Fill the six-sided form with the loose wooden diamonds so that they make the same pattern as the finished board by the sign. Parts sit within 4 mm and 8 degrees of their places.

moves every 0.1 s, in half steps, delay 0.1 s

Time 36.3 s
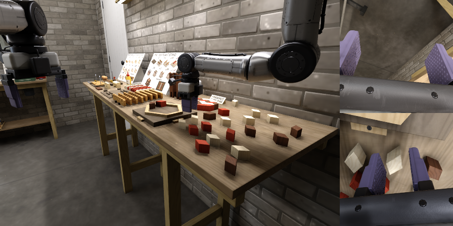C518 R520561429500600500558500581036e583511376 L422531363500600500556500583094e438487283

hold
R503500496
hold
R500500500
R500502500
R500508500
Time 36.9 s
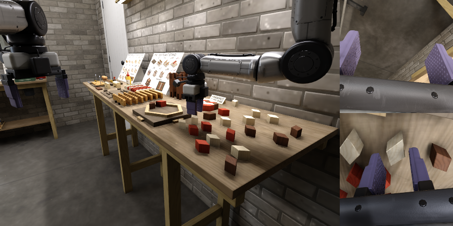C518 R523562426500600500560500580036e586511373 L422531363500600500556500583094e438487283

R500514500
R499518498499502498500
R499518498
R498514501
R501510502
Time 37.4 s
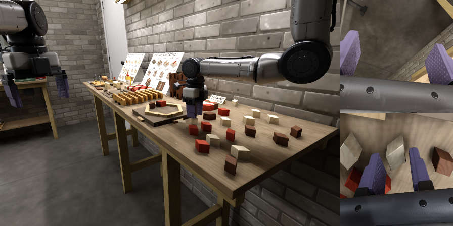C518 R523565425500600500560500580036e585511373 L422531363500600500556500583094e438487283

hold
hold
R500500500500500500464
hold
hold
hold
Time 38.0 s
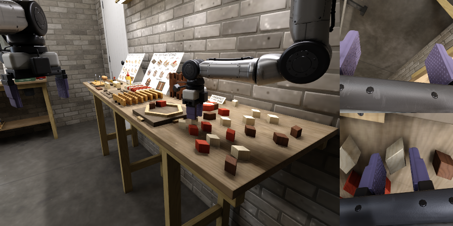C518 R523566426500600500560500580031e585511373 L422531363500600500556500583094e438487283

hold
hold
R500498500
R500488500
R496474504500498500500
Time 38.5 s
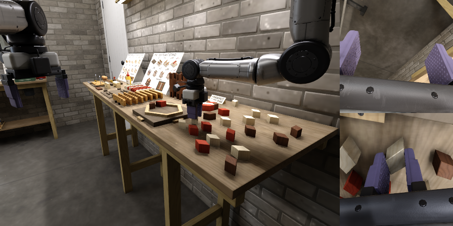C518 R523565426500600500560500580025e585511373 L422531363500600500556500583094e438487283

R482450518500496500500
R463432534500494500500e468502534
R443440555500492500500e444500553
R426462571500492500500
R419482579500492500500
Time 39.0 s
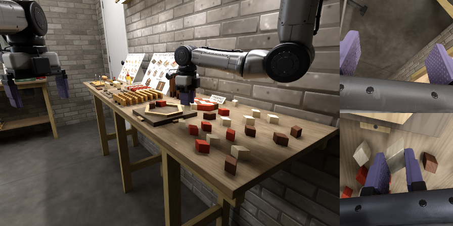C518 R513553436500600500556500583025e575511384 L422531363500600500556500583094e438486283

R417494580500490500500
R417502580501490502500
R418502581501490502500
R421500575501490502500
R430500566500492500500
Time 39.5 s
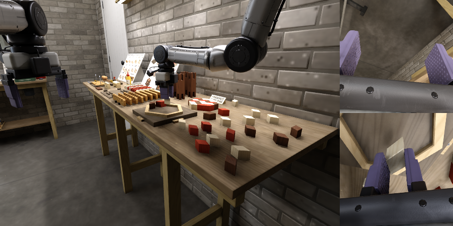C518 R492552457500600500548500587025e553504403 L422531363500600500556500583094e438487283

R454500546500494500500
R475500526501496502500
R493502508
hold
hold
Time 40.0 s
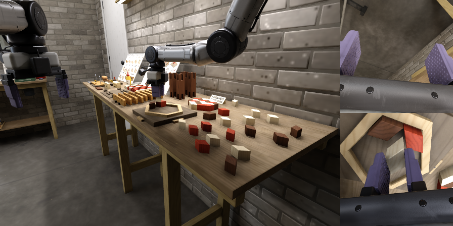C518 R485553464500600500546500589025e546500409 L422531363500600500556500583094e438486283

hold
R497506499
R497514499
R496518502
R497518504
R496518506
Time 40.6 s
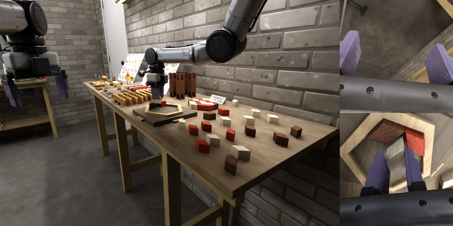C518 R485555464500600500546500589025e545499409 L422531363500600500556500583094e438486283

R498520505
R499518503
R499512503
R498508501
R499506503500500500515
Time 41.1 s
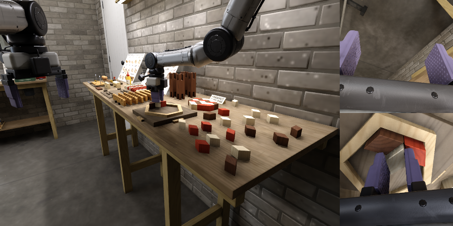C518 R484560465500600500546500589025e543498410 L422531363500600500556500583094e438486283

R498504501500500500512
hold
hold
hold
hold
